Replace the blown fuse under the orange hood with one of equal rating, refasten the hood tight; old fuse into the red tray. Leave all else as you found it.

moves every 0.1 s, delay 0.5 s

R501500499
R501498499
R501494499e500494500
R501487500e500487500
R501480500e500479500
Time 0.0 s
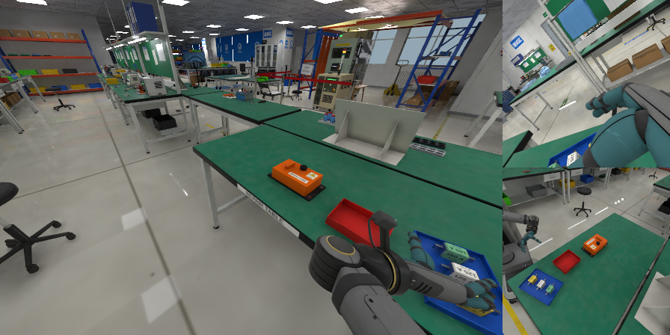C533 R583569287581516557556509418081t513490603i518589604m503589605e541547206 E567533

R501474500e500475500
R501468499e500473499
R501468499e500473499
R501470499e500474499
R501473500e500475500
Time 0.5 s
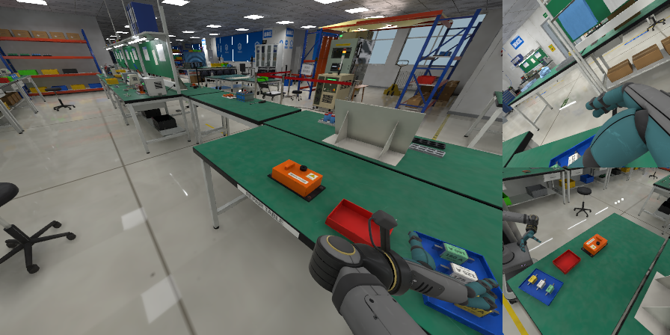C533 R583568287581516557556508418081t513490603i518589604m503589605e541546206 E567533

R501475500e500475500
R501475500e500475500
R501474499e500475500
R501475499e500475500
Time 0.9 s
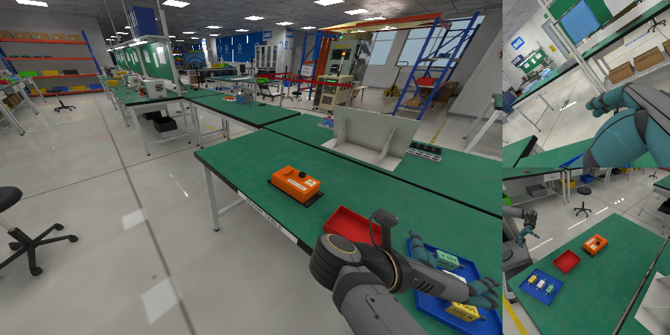C533 R583567287581516557556508418081t513490603i518589604m503589605e541546206 E567533

R502475499e500475500
R502475499e500475500
R501475499e500475500
R501475499e500475500
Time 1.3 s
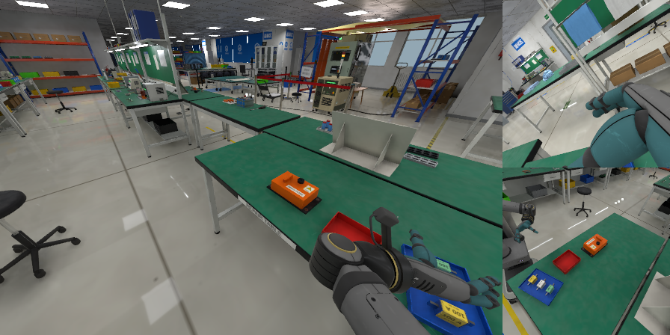C533 R583567287581516557556508418081t513490603i518589604m503589605e541546206 E567533

R501475500e500475500
R501475500e500475500
R501475500e500475500
R501478499e500475501
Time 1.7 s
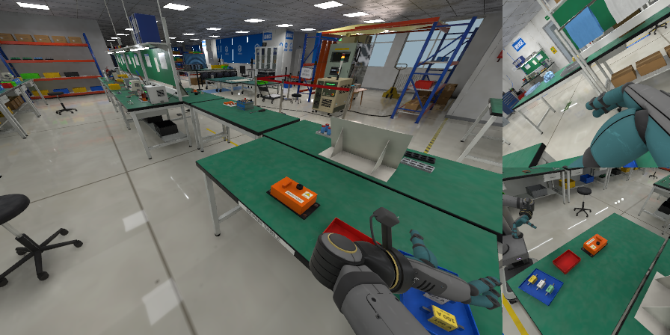C533 R583567287581516557556508418081t513490603i518589604m503589605e541546206 E567533

R501483499e500476501
R501490499
hold
hold
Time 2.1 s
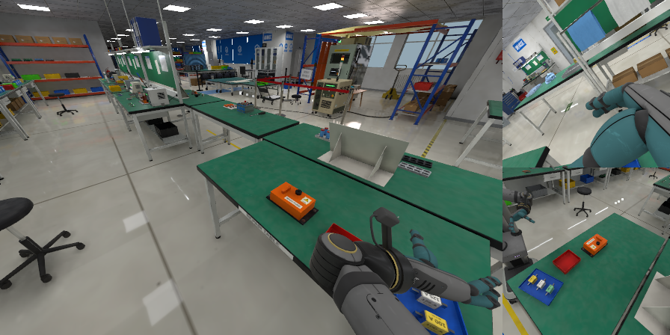C533 R583567287581516557556508418081t513490603i518589604m503589605e541546206 E567533

hold
R503499500
R506501500499499501500
R511502500497498502500
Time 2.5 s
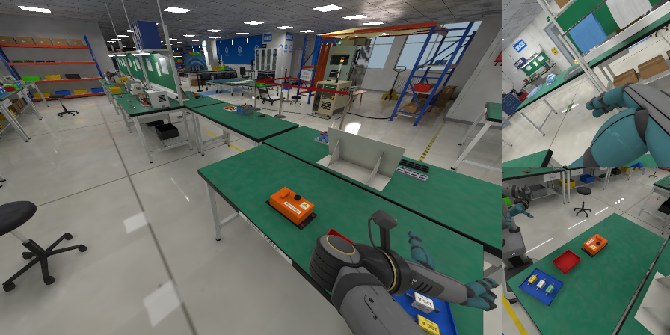C533 R583569287581516557556508418081t513490603i518589604m503589605e541547206 E567533

R517504500495497503500
R524506501494496503500
R531508500492495504500
R537510499490493505500e501499490
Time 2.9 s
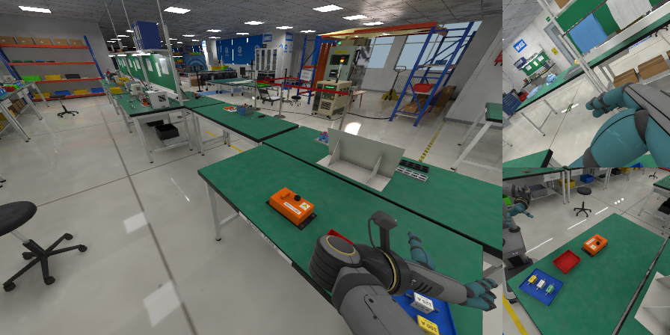C533 R584569287581517557556508418081t513490603i518589604m503589605e541547206 E567533

R541511497489491505500e500499487
R544511494488490505500e498499485
R545511491487488504500e497500484
R546511487485487503500e494501483
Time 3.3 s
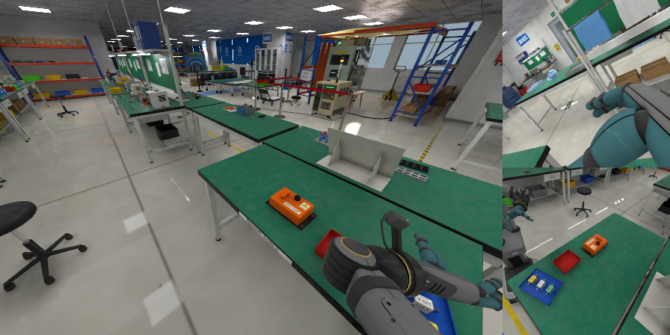C533 R591571288577523559560505420081t513490603i518589604m503589605e542547204 E567533

R545511483484486502500e491501482
R543510479483485501500e487502483
R540508475483483500500e484502485
R538505474484481497500e480502487
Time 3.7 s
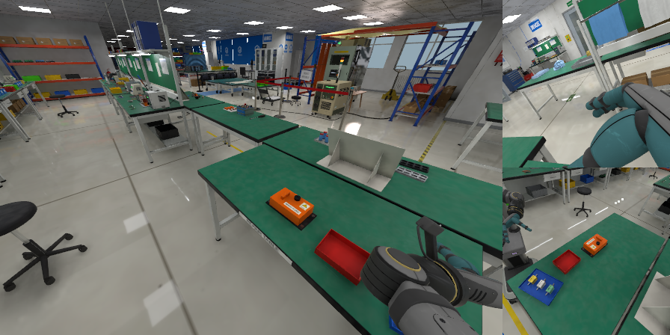C533 R605576287569536563568498427081t513490603i518589604m503590605e542547200 E567533

R534498478486477494500e479502491
R528489485490473492500e481502495
R520483493493470491500e486502498
R512484500495468492500e493501502
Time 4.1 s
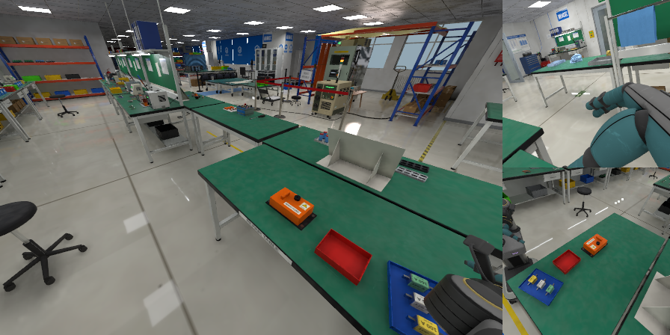C533 R620580280557550565580486442081t513490603i518589604m503590605e538547195 E567533

R504494504494466494500e500500506
R499510506491466498500e508498511
R495529505488466502500e516497515
R492549503485467506500e524496519
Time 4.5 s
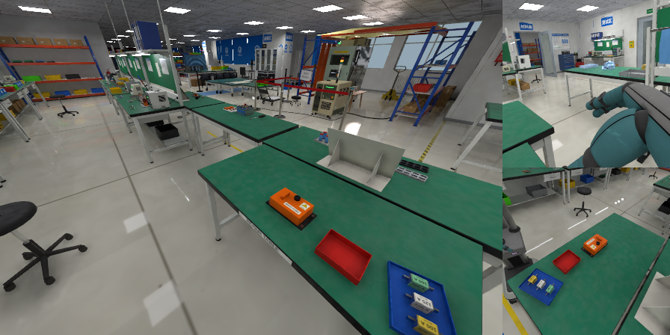C533 R629578275540556572591472470081t513490603i518589604m503590605e532548192 E567533

R488564500484467510500e531497521
R485571496486469512500e537499522
R482569493489471514500
R481561490492475514500
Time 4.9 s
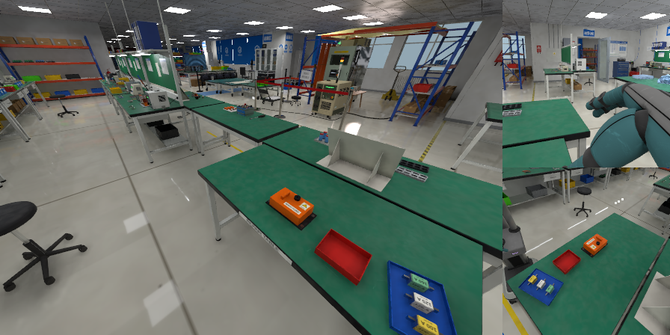C532 R629580277512562577594467511081t513490603i518589604m503590605e534548196 E567533

R481549489495480513500
R484537490497484511500
R488525492498489509500
R493514494499493506500
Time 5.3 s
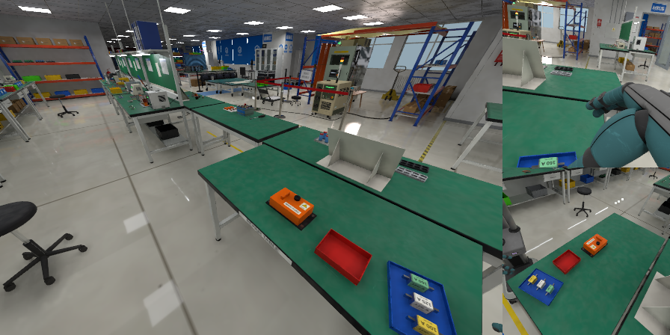C533 R622603276477574563585484550081t513490603i518589604m503590605e545547203 E567533

R497506497
hold
hold
hold
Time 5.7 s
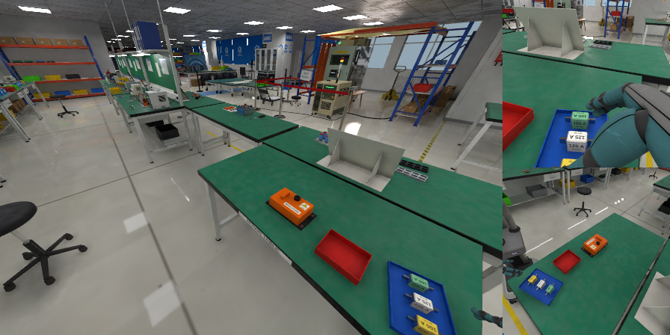C533 R615618272454572553574498567081t513490603i518589604m503590605e555549206 E567533

hold
hold
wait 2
R501499499
hold
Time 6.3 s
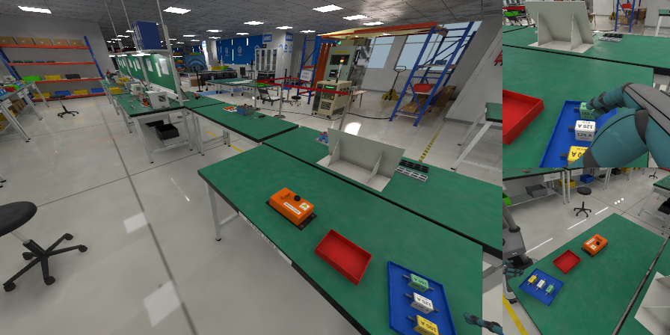C533 R615620272451571551572500569081t513490603i518589604m503590605e556549207 E567533

hold
B501502501
B504509506
B507520512
B511532518
B515541523
B518549529
B520556533
B521562536
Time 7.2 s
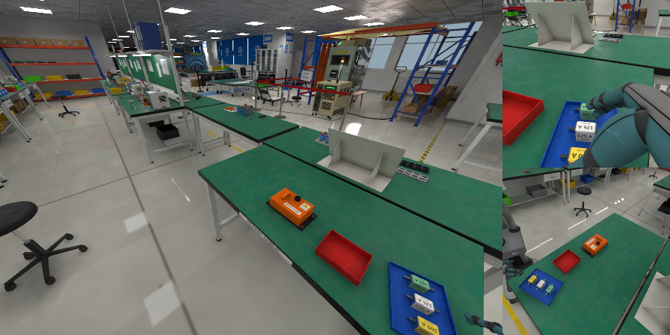C532 R615619272451570551572500569081t513490603i518589604m503590605e556549209 E567533

B522565537
B522566538
B522565537
B521562536
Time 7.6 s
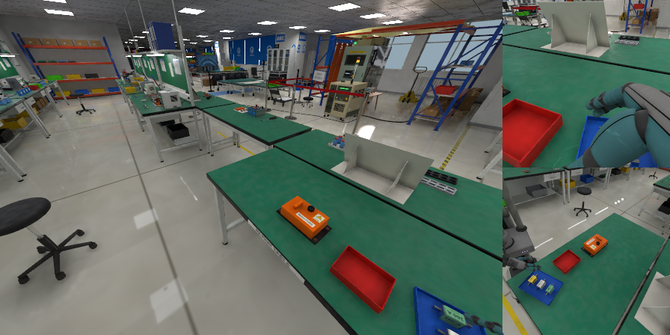C532 R615620272451570551572500569081t513490603i518589604m503590605e556549211 E567533

B520557533
B518551530
B515543525
B512533519
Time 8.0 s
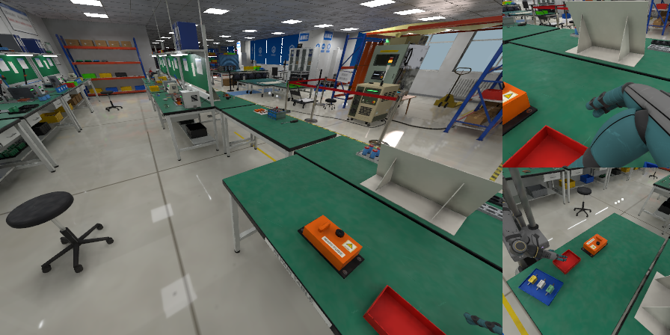C533 R615620272451571551572500569081t513490603i518589604m503590605e556549210 E567533

B508522513
B504511507
hold
hold
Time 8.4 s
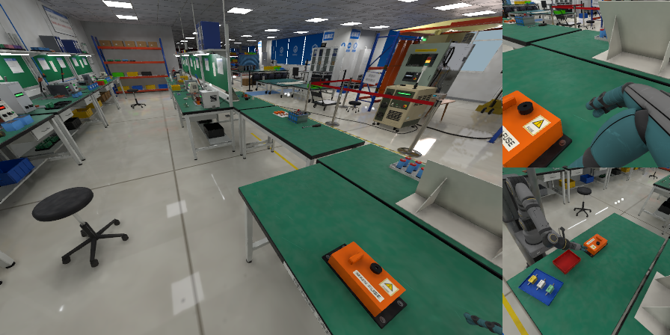C533 R615620271451571551572500569081t513490603i518589604m503590605e556549209 E567533

hold
hold
E497501
E482505
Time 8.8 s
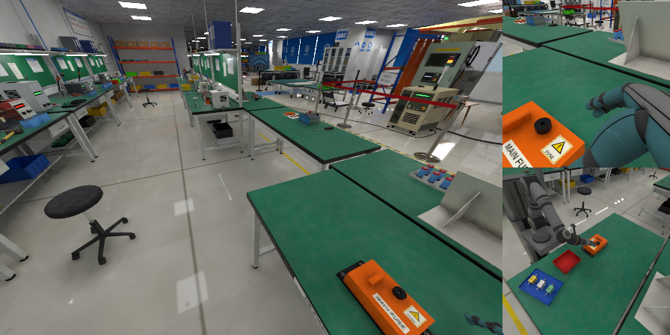C533 R615620271451571551572500569081t513490603i518589604m503590605e556549206 E567533

E455512
E422520
E390528
E364535
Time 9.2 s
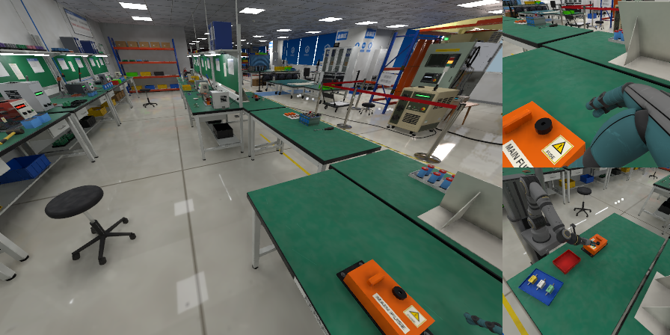C533 R615620272451571551572500569081t513490603i518589604m503590605e556549207 E567533

E346540
E338542
E341541
E353538
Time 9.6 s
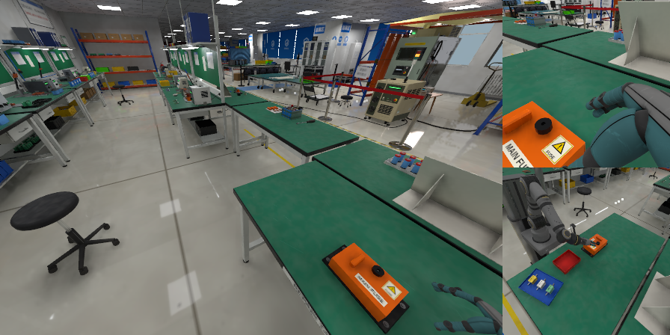C535 R603618294442571541557500582081t513490603i518589604m503590605e559548219 E556536

E375533
E405525
E440516
hold
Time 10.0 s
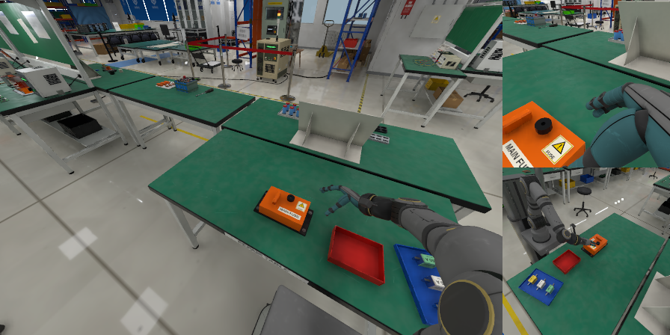C544 R553615341429571504506500600081t513490603i518589604m503590605e554545254 E524544

hold
hold
hold
hold
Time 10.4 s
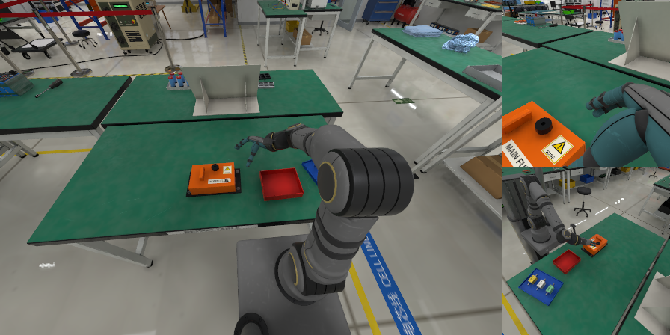C552 R480612356439571464449500586081t513490603i518589604m503590605e530541284 E490553

hold
R498500500500504497500t500501500i500499500m500499500
R494500499500508494500t500507502i500495501m500497500
R489501498500514490500t500502501i500499501m500498500
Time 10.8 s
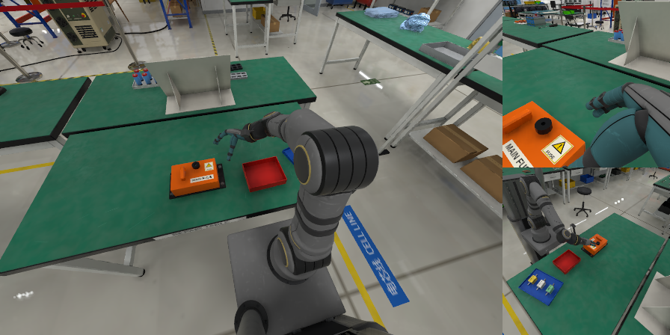C554 R471612354442571460443500582081t513490603i518589604m503590605e526541287 E486554

R485502497500518486500t500510502i500494501m500498500
R482503497500522483500t501525502i499484503m500492501
R480503497500524481500t500504500i500494500m500495500
R479501497501524482500i500498499m500495500
R479500498501522484500t500490497m500496499
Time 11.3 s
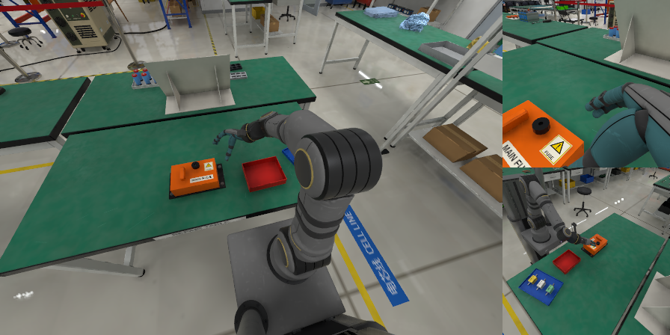C554 R469612354443574464450504586081t513493604i518586605m503588605e526540283 E486554

R480500498501522484500t500498499i500498500m500495500
R480503498500523484500t500502499i500497500m500495500
R480503499501525483500t500505500i500495500m500495500
R480504500501527483500m500495500
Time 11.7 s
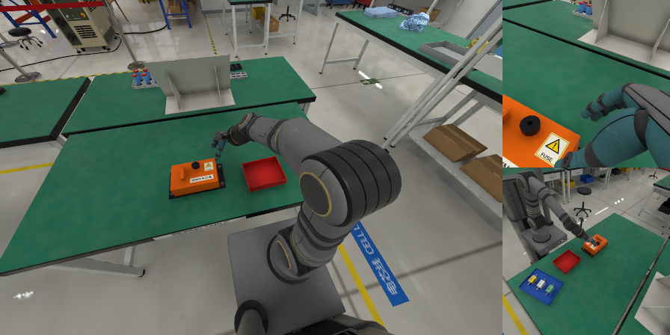C554 R463614353453585477476513596063t513503606i517577606m503582605e526539276 E486554

R479505501501528483500t500505500i500496500m500495500
R479506501501529483500t500509500i500495500m500497500
R479509500501529484500t501521498i500487499m500494499
R479511499500530486500t500502500i500498500m500497500
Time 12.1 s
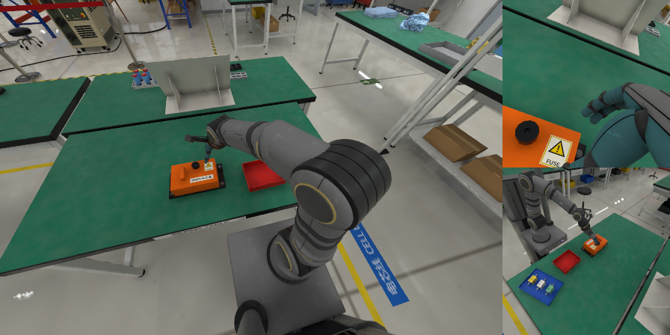C554 R456615352466593488505515599061t513502604i517575605m503576605e523540278 E486554

R481513498500529488500t500498500i500501500
R483513499500527490500
R487512499500523491500
R490510499499518494500
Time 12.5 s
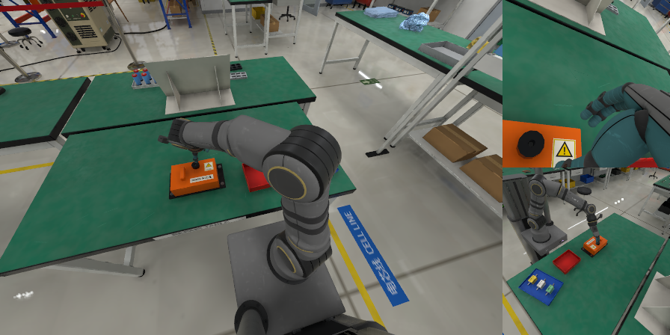C554 R450617353481598496535511593050t513509605i517570605m504572605e516542286 E486554

R494507499499512496500
R497503500500507498500
hold
hold
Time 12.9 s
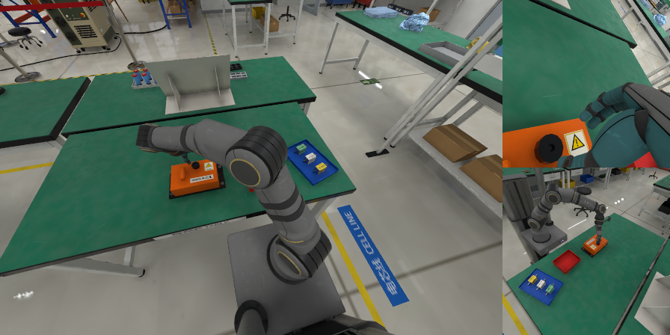C554 R443622352496600500568502573046t513511604i518569605m504569605e498554298 E486554

hold
R501509501
R501517501
R501523502
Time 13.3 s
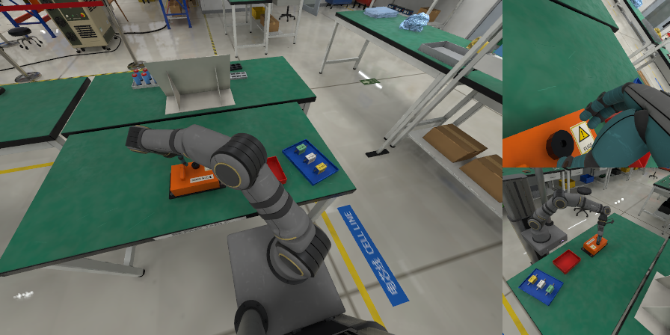C554 R441623352500600500576500565046t513510604i518569605m504569605e492559300 E486554

R500521502t500503500i500497500m500497500
R500514501t500505500i500495500m500495500
Rm500495500
Rt500504500i500495500m500495500
Rt500504500i500495500m500495500
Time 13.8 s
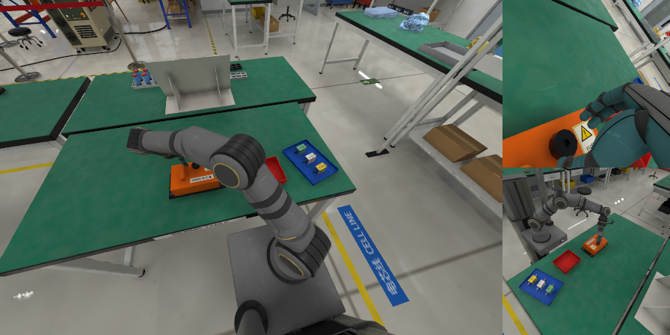C554 R441627352500600500576500565046t513510604i518569605m504569605e491560300 E486554

Rt500504500i500495500m500495500
Rt499504500i500495500m500495500
Rt499504500i500495500m500495500
Rt500504500i501500500m500499500
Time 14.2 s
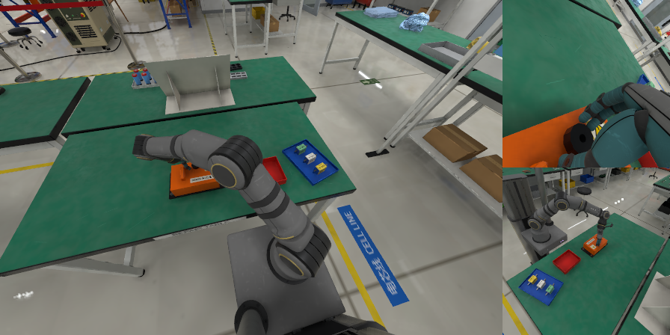C554 R441632352500600500576500565037t513514604i517565605m504564605e491561301 E486554

Rt501506499i500495499m500498499
R501500500t502521493i499486495m500493497
Rt504534486i499476491m500487495
R501500501500497500500t504536483i499475490m500486495
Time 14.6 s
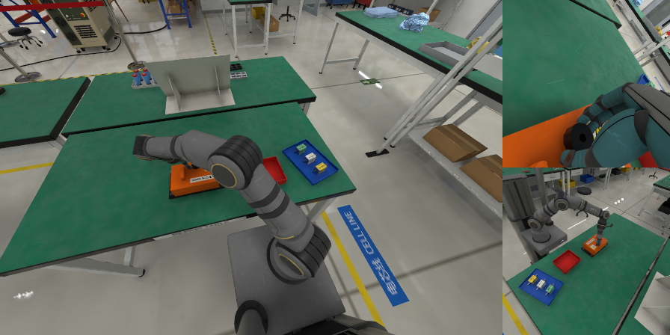C554 R441632352500600500576500565028t513518605i518560605m504559605e491561301 E486554

R501499501500486500500t504536483i499475490m501486495
R501499500500473500500m501486495
R501499500500464500500
R501499500500459500500t504536482i499475490
R500499500500452500500
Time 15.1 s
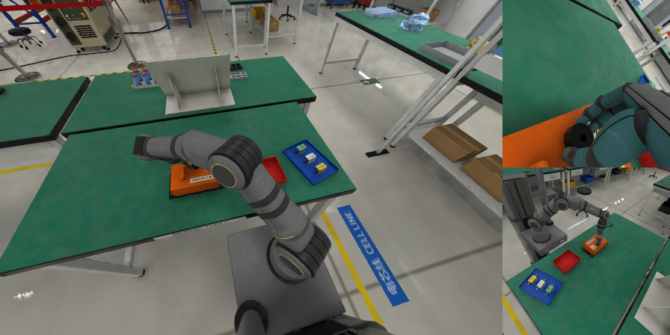C554 R441632352500600500576500565023t513521604i519557605m503558605e491561301 E486554

R500499500500448500500
R500499500500460500500
hold
hold
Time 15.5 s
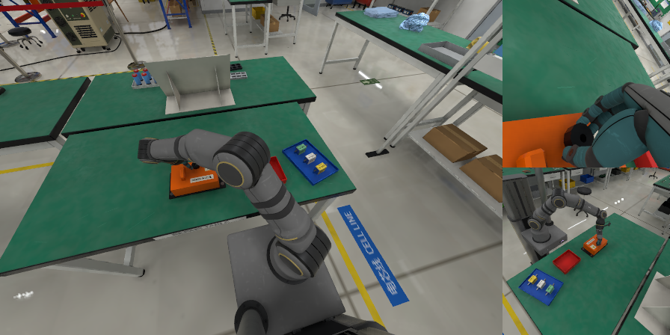C554 R441632352500600500552500585023t514521604i517557605m502557605e497554298 E486554

Rt506537482i493479491m501485494
hold
R501500501500496500500t507535483i494480491m501486494
R501500501499477500500t507533486i496480492m501487495
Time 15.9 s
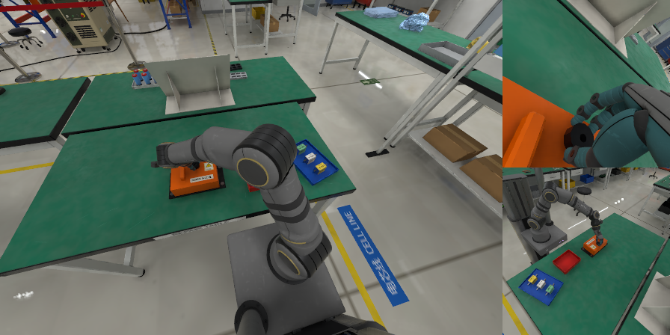C554 R441632352500600500501500600021t512521604i524553604m503557605e505548294 E486554

R501500500499455500500t507531487i496481492
R501500499499443500500t506530488i496482493m501488496e532492504
R502501499500441500500t504529489i499482494m502489496
R502502499500443500500t502528489i500482494
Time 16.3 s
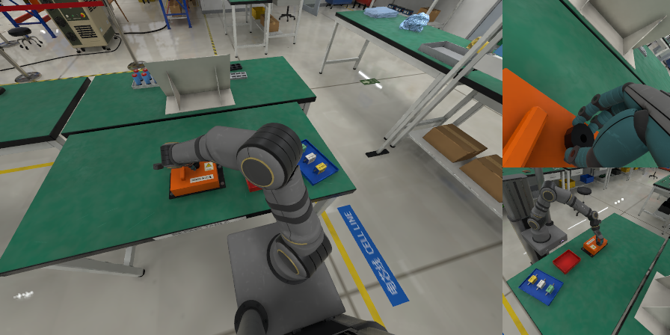C554 R441632352500600500499500600022t511521604i520555605m503558605e506548294 E486554

R501502499500443500500t500527490m502490496
R500501499499441501500t500526490
R501500500498437501500
R501499500498434502500i498483494
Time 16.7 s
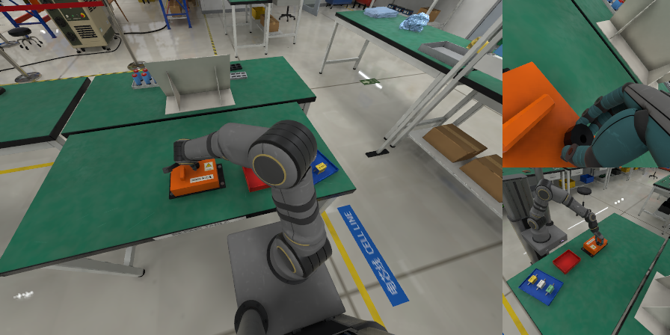C554 R441632352501600499451501587022t516521604i518556605m502557605e515546295 E486554

R501499501499432501500
R501500501499430501500e487573545
R501500501499430500500
R502500500498435500500t499519494i499488496m501493497
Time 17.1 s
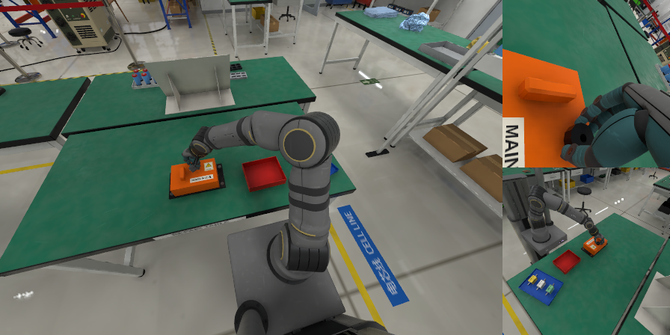C554 R441632351502600501407502536023t515521604i519556605m503557605e531556314 E486554

R501500500499456500500t499506499i499496499m500498499
R501500500499479500500t499499500i500501500m500501500
R501500500499496500500t499499500i500501500m500501500
R501500500499507499500t499498500i500502500m500502500
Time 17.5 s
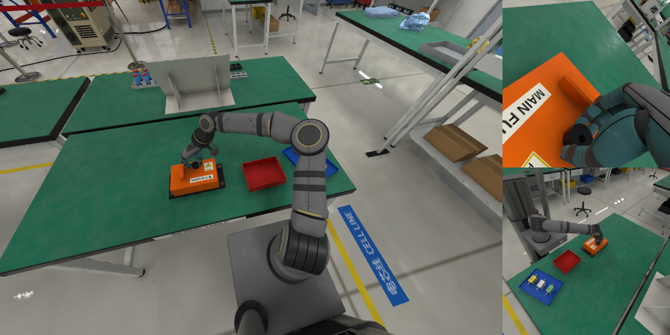C554 R441631351501600501406501467023t516521604i518556605m503557605e534575329 E486554

R500500500500527500500t499498500i500502500m500502500
R500500500500548500500t499494500i500506500m500506500
R500500499500563500500t497493500i500506500m500506500e548459482
R500499499500569500500t498496500
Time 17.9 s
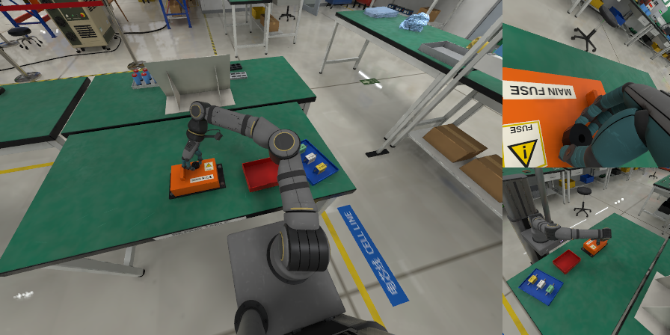C554 R441632352500600500440500420026t516519605i518558605m503558605e521586333 E486554

R499500499500570501500t498499500i499502500
R500501499500568501500
R500502499500564501500t499501500
R501500500500560501500
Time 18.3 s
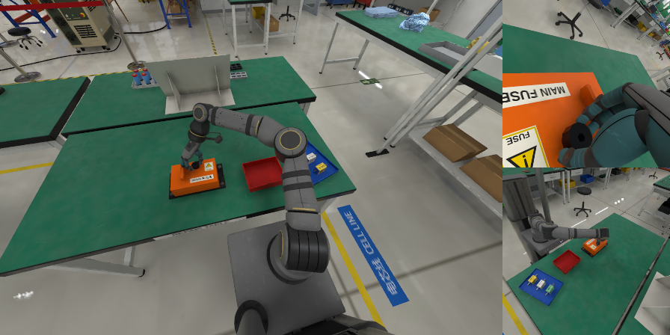C554 R441632352501600501416501446034t515515605i519562605m503562605e532578330 E486554

R500497501501558501500
R500496502501557501500m501500500
R500496503501557501500
R500496504502561501500i500501500e468504488
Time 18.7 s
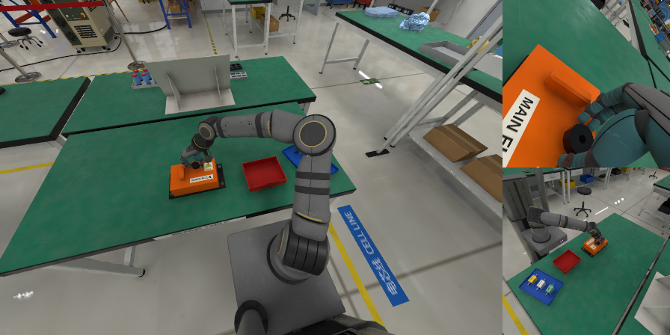C554 R441632351502600500403502525040t513513605i518565605m503565605e530555313 E486554

R500497504502566500500
R500497503502569499500
R500498501502570499500
R501499500501570499500
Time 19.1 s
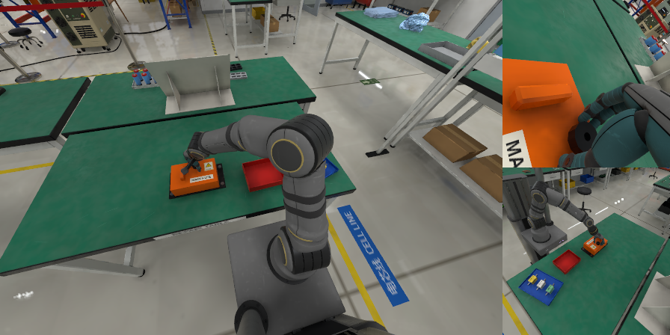C554 R441633351501600498435502576039t513513605i518565605m503565605e516546297 E486554

R501500500501565499500t500504500i500497500m500497500
R501500499500544499500t500509500i500491500m500491500
R501500499t500512500i500488500m499488500
R501500499500504499500t500506500i500493500m499494500
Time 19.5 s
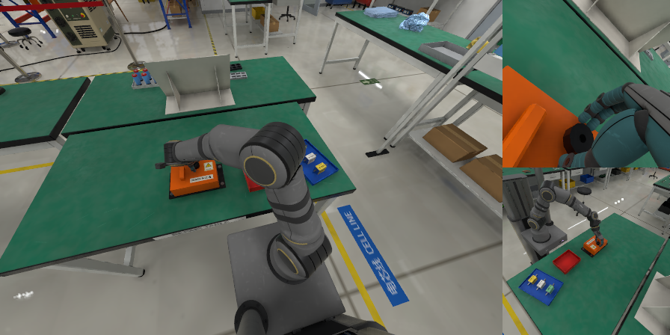C554 R441632352499600499515501599039t513513605i518565605m504565605e502551296 E486554

R501500500500493500500t500507498i500497499m500500499
R500500500500472500500t501516495i499493497m501498498
R500500500500451500500t502524491i499487495m501494497
R501499500500437500500i499486495
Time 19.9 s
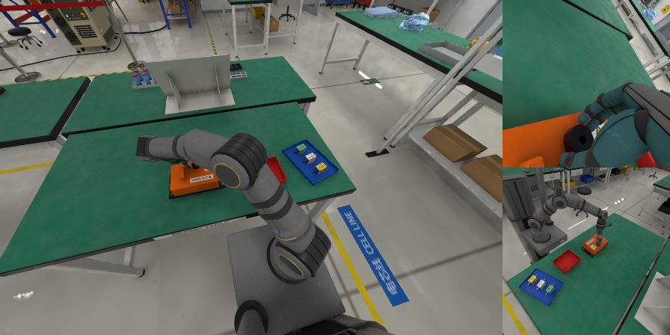C554 R441632352499600500574500567030t513518605i518560605m504560605e491560300 E486554

R501499500500432500500t502524491m500492497
R501498499500430500500
R501498499500431500500
R501499499500435500500t501523492e536489503
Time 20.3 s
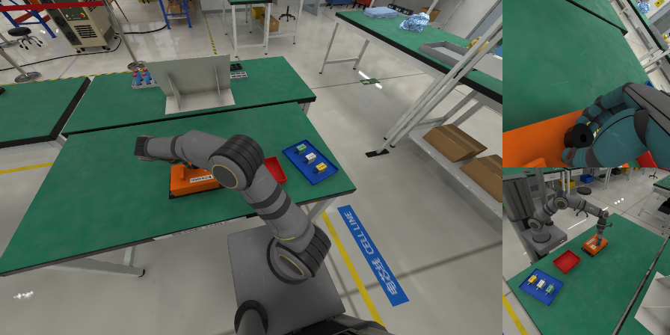C554 R441632352500600500562500578025t513521604i518558605m503559605e495556298 E486554

R501500500500440500500
R501501500500442501500
R501501500499443501500
R501499501499441501500
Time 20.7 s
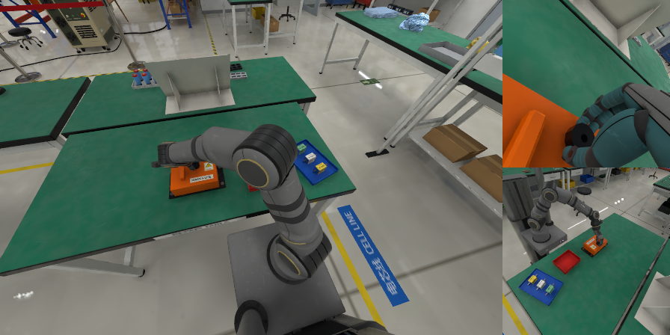C554 R441632352500600499486501599024t514522604i517558605m503559604e509546293 E486554

R501498501499438502500
R501498502499434502500
R501498502499431502500
R501498502499430501500t500523492
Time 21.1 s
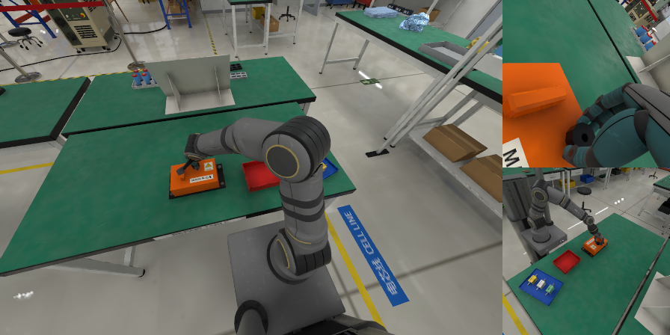C554 R441632351502600500423501564024t513522604i517558604m503559604e522548302 E486554

R501499501498430501500
R501499501498437500500t499516496i500491498m501496499
R500499500498459500500t500504500i500498500m500499500
R500499500t500499500i500501500m500501500e480513502
